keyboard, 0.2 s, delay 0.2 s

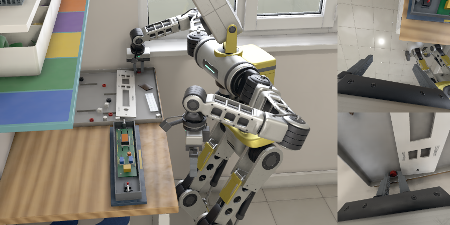R -153 1052 2213, -2 95 32, -100 0 -8, 22. L 68 876 1212, 0 100 0, 4 0 100, 110. Base. Camera 1075, 0 51 86, 100 1 0

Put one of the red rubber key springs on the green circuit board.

R> f1
